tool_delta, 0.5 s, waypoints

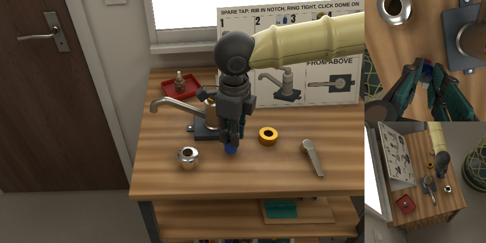R 85 537 508, 1 100 0, 49 0 87, 19. Camera 1450, -5 69 72, 100 7 0

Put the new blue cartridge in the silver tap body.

R525522424499500418481
